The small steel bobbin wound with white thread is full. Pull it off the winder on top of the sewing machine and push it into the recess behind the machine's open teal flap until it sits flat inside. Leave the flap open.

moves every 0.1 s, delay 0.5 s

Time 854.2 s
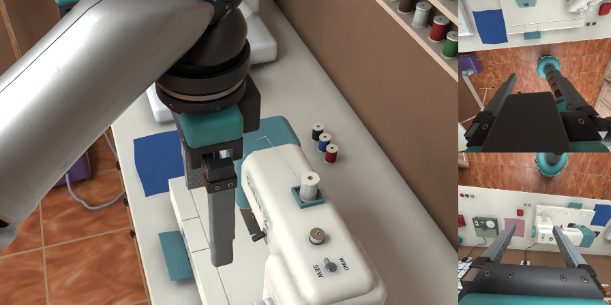C544 R496598329500600500471500596080e449572295 L453614404500600500530500404080e401585434

hold
R500502500 L500502500
R500508500e500508500 L500508500e500508500
R500516500e500517501 L500516500e500517500
R500523500e500522499 L500523500e500522501
R500525500e500521496 L500525500e499523502
R500524500e500521496 L500524500e500522502
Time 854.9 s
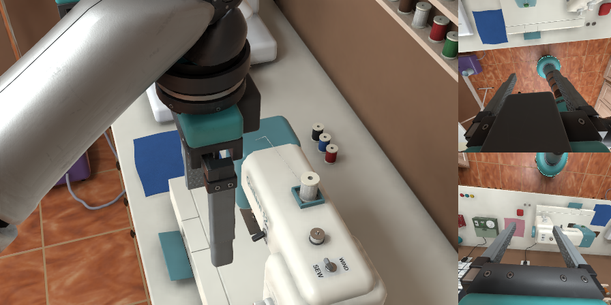C544 R496598329500600500471500596080e449572295 L453614404500600500530500404080e401585434

R500521500e500520499 L500521500e500521500
R500520500e500520500 L500520500e500520500
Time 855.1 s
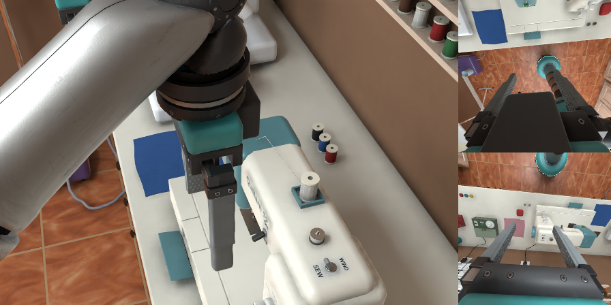C544 R496601329500600500471500596080e449573294 L453617404500600500530500404080e401587434

R500519500e500520500 L500520500e500520500
R500519500e500520500 L500519500e500519500
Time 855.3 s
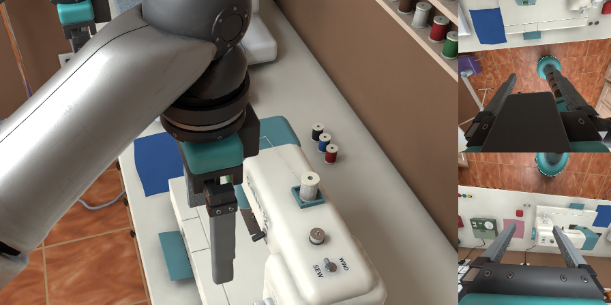C544 R496606329500600500471500596080e449578294 L453622404500600500530500404080e401592434

R500519500e500520500 L500519500e500519500
R500516500e499519504 L500515500e500517498
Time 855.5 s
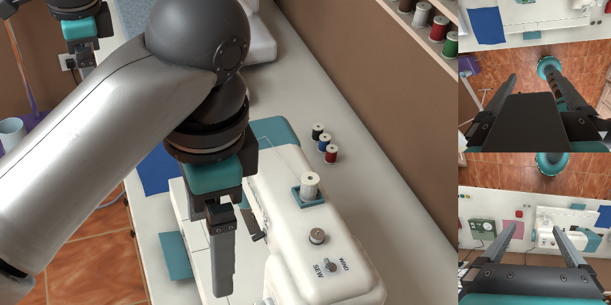C544 R496610329500600500471500596080e449582293 L453626404500600500530500404080e401597435

R500508500e499514506 L500508500e501512497
Re500506504
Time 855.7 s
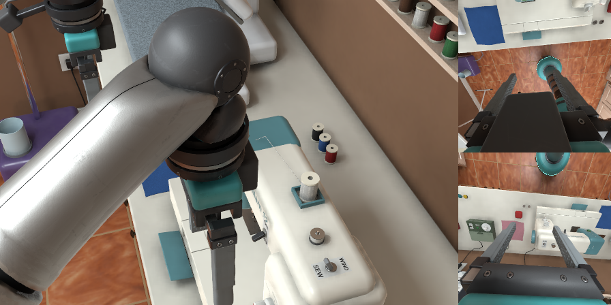C544 R496616329500600500471500596080e449587293 L453632404500600500530500404080e401601435

hold
R500501500
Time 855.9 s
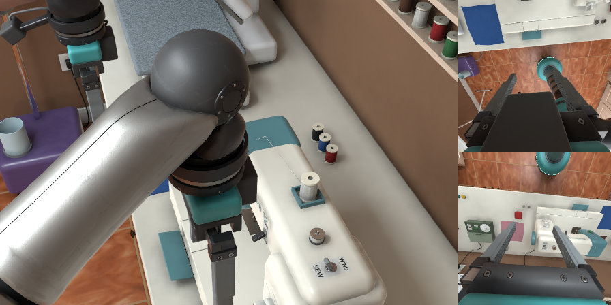C544 R496620329500600500471500596080e449591293 L453636404500600500530500404080e401605435

hold
R500501500500500500495
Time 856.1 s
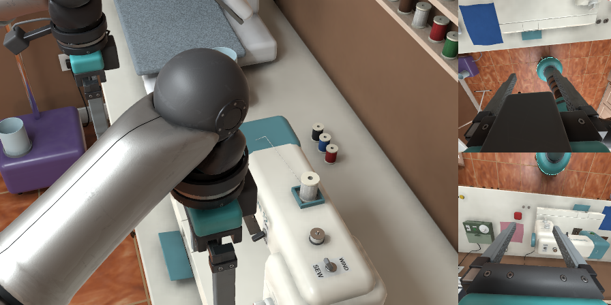C544 R496623329500600500471500596080e449595294 L453639405500600500530500404080e401609435

R501502502501505498500
R503505505503512496490
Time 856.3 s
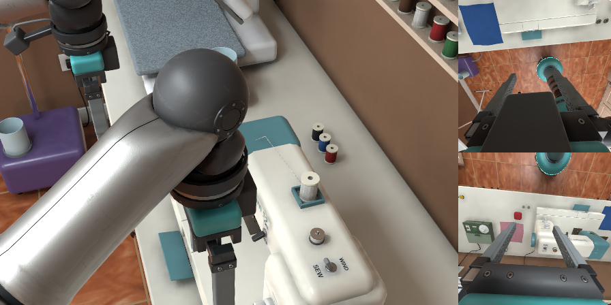C544 R496623329500600500471500596080e449597295 L453639405500600499530499404080e401610434

R506509508506520493500
R508512511509526491495
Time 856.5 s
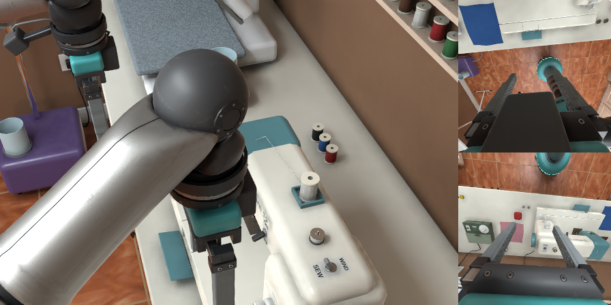C544 R496623329500600500471500596080e449597295 L453639404500600500529500404080e401610434

R509513513512530491500
R509514515514534491495e495501475
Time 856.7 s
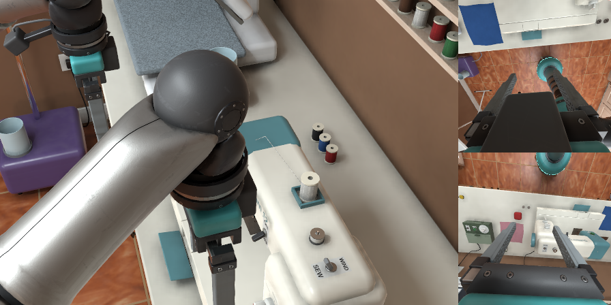C544 R496623329500600500472500596076e449597294 L453639404500600500530500404080e401610434

R509515517517535492500e496503475
R509515517519535492495e499506475
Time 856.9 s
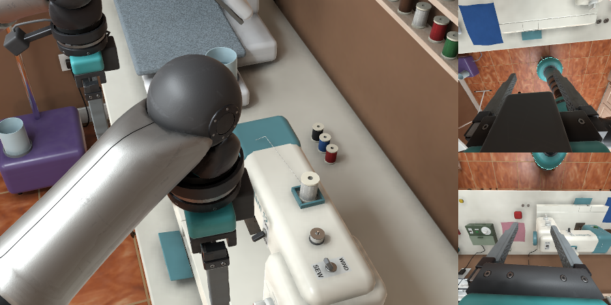C544 R497625331505600502483498598070e448596292 L453639405500600500530500404080e401610434

R509515516521535493500e498506477
R509515516523534495495e500508480
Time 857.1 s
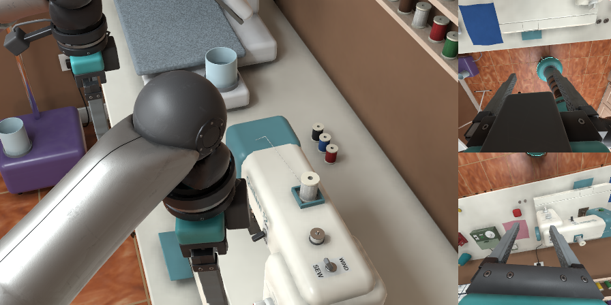C544 R499628333513599508503492600065e447595287 L453639404500600499530500404080e401610434

R508514516524532496500e500507483
R508514517526531497495e502509485
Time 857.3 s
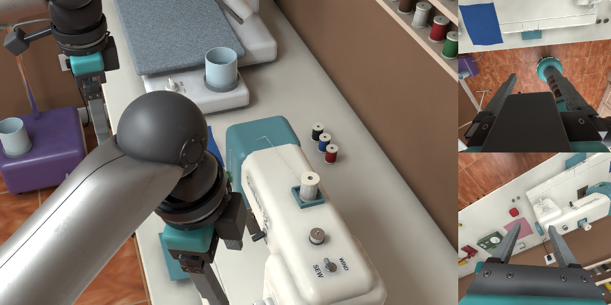C544 R501631337522596514528480594060e446595282 L453639405500600499530499404080e401610434

R509514516528530498500e502508488
R509515516529529500495e505510490
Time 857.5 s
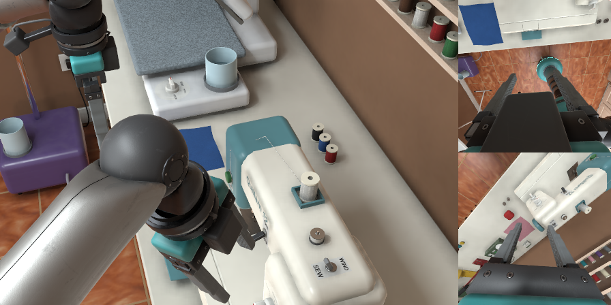C544 R503634340533592520549465580055e445596277 L453639404500600499530500404080e401610434

R509513515531527501500e505509492
R510513515532525501500e509513494
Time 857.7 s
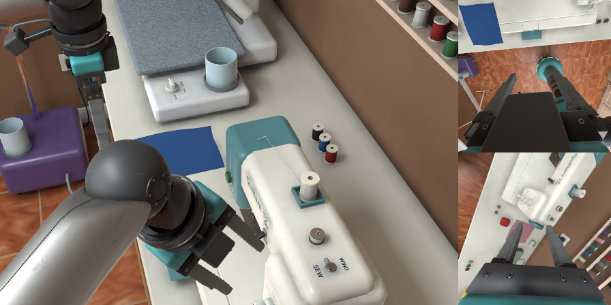C544 R505638344542587527565451558050e445598272 L453639405500600499530500404080e401611434

R511513514533524502500e513517495
R511513515535522503500e519526496
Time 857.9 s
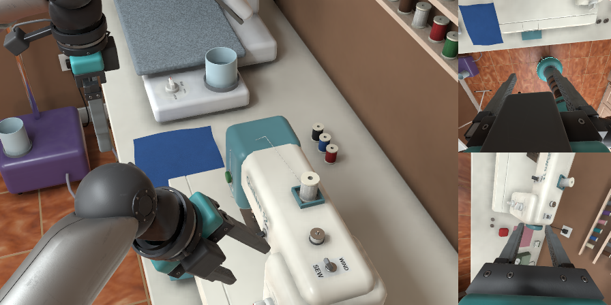C544 R507641348551580532574440531045e445600269 L453639404500600499530500404080e401610434

R512512514536520503500e523534496
R514511512536519503500e523536499
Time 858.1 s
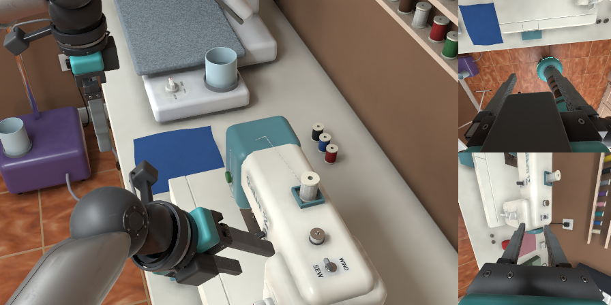C544 R509644351559572537577436501040e446602267 L453639404500600500530500404080e401610434

R514509511534516504500e519532501
R512508510530512503500e516531501
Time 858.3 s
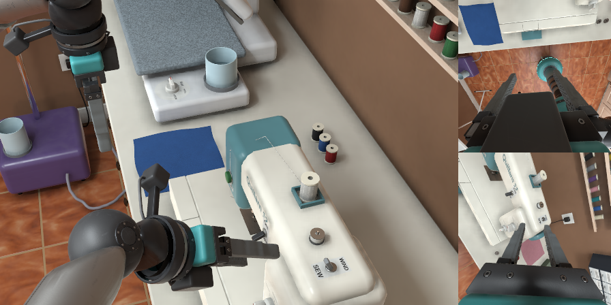C544 R511647354566563542575440472040e448604266 L453639404500600500530500404080e401610434

R509506506524508502500e512527501
R506504504517505502500
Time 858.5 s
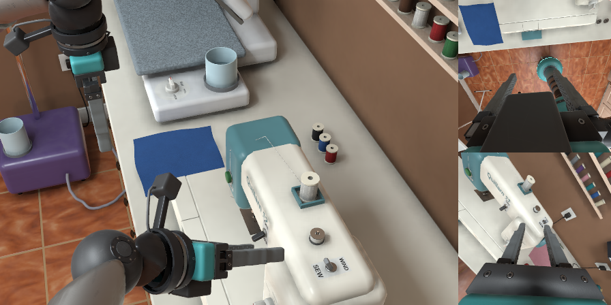C544 R513649357570555545571449452040e452609265 L453639405500600500530500404080e401610434

R504501502509503501500
R502500501504501500500
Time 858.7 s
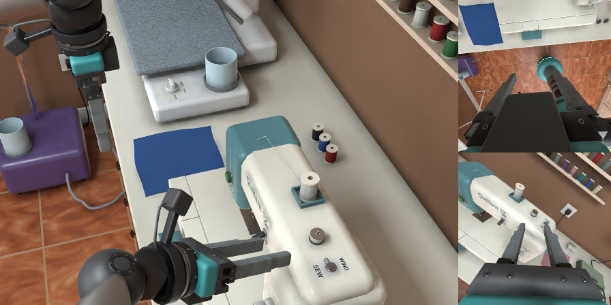C544 R516652360576544548564466431040e457617265 L453639404500600500530500404080e401610434

hold
R500501500
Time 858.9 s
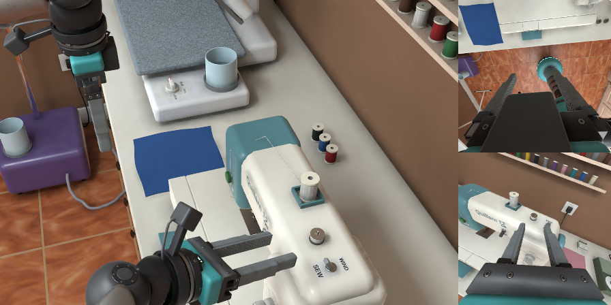C544 R519654362580533551557489418040e461624266 L453639405500600500530500404080e401611434

hold
hold
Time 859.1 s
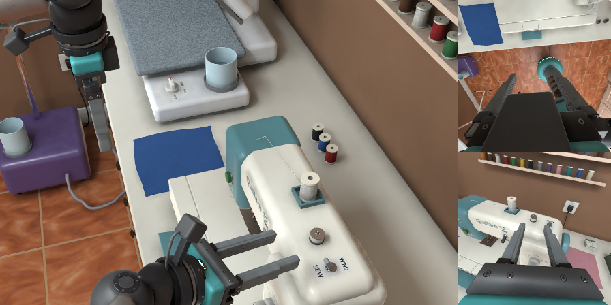C544 R520655363581529551554498416040e462628266 L453639404500600500530500404080e401610434

R508502505
R516505511500499500500
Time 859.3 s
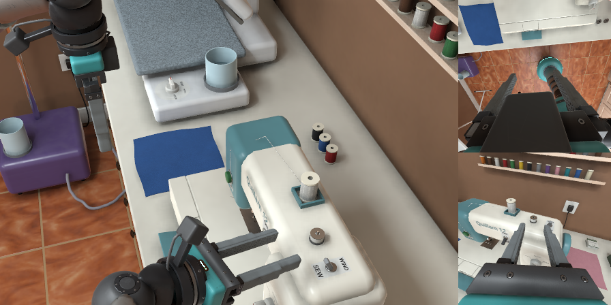C544 R520655363581528552554500416040e463629266 L453639405500600500530500404080e401610434

R522507516
R524507517500498500500e508504519
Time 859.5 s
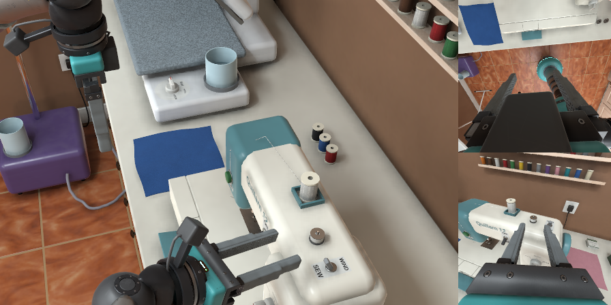C544 R520655363581528552554500416040e463629266 L453639404500600500530500404080e401610434

R521507515e506502517
R517506512e505503514
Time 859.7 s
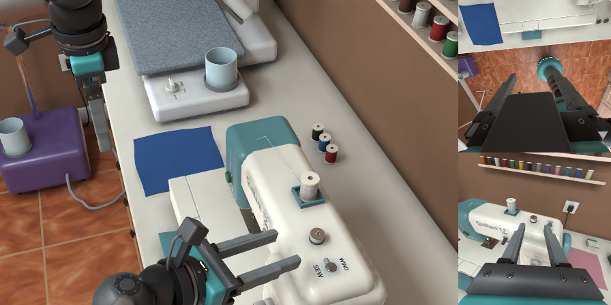C544 R521655363581528552554500416040e463629266 L453639404500600500530500404080e401610434

R512505508e504504510
R508502505e502502506
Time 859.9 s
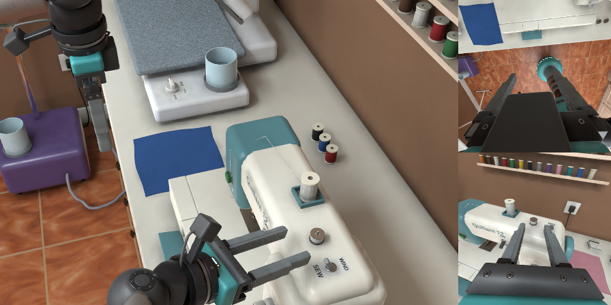C544 R525656366581528552555500416040e464630268 L453639405500600500530500404080e401610434

hold
hold
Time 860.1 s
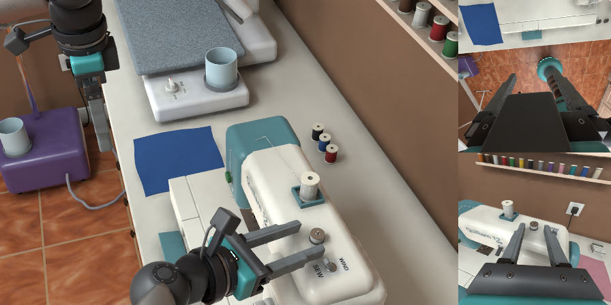C544 R529657369580528553555500417040e466631272 L453639404500600500530500404080e401610434

hold
R500500500500500500460
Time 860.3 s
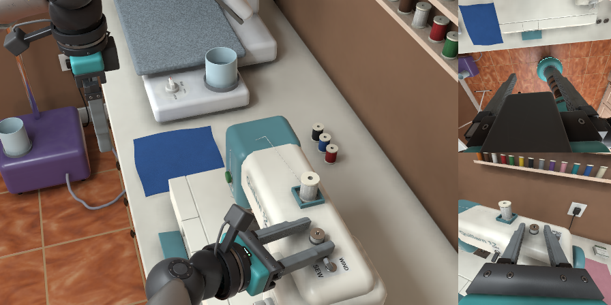C544 R534659373580528554556500417040e467632276 L453639405500600500530500404080e401611434

hold
hold
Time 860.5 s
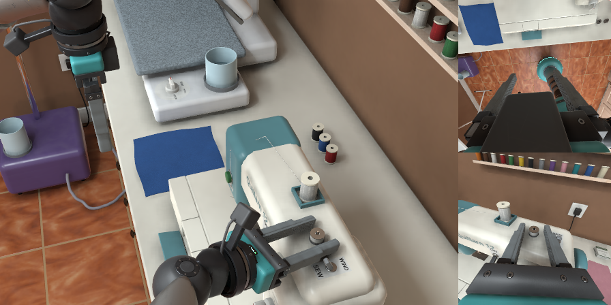C544 R535660373580528553556500417040e468632277 L453639404500600500530500404080e401610434

hold
hold
hold
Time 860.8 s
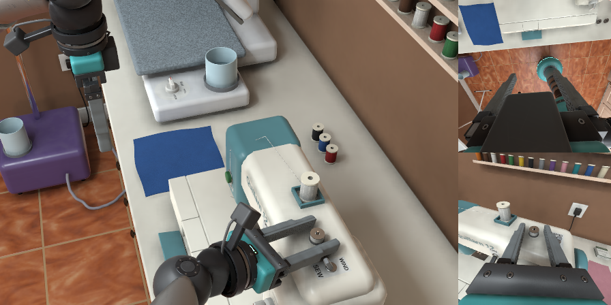C544 R535659373580528554556500417040e468632277 L453639405500600500530500404080e401611434

hold
hold
